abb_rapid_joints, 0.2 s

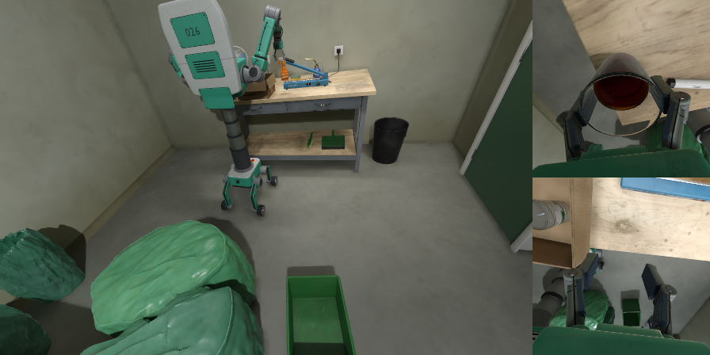R joints 154 18 15 93 -25 -67 16, 515 -314 1195, 0 0 -100, 1 -100 0, 61. L joints 124 48 37 108 -75 -60 46, 481 359 961, 0 0 -100, 0 -100 0, 80. Torso joints 367. Base. Camera -1514 -950 1606, 71 34 -62, 32 -93 -16
T_ROB_R: MoveAbsJ [154.4,18.0,14.8,93.1,-24.5,-66.6,16.1], vmax, fine, tool0;
T_ROB_R: g_MoveTo 61.0;
T_ROB_L: MoveAbsJ [124.2,48.0,37.2,108.0,-74.5,-59.5,45.6], vmax, fine, tool0;
T_ROB_L: g_MoveTo 79.7;
Set_torso [367.3];
Set_base [0.0,0.0,0.0];

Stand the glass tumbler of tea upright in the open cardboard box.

T_ROB_R: MoveAbsJ [154.5,18.0,14.8,93.3,-24.5,-66.5,16.1], vmax, fine, tool0;
T_ROB_L: MoveAbsJ [125.3,48.2,37.3,108.2,-73.8,-60.4,45.3], vmax, fine, tool0;
T_ROB_L: g_MoveTo 69.8;
Set_base [0.0,0.1,0.0];
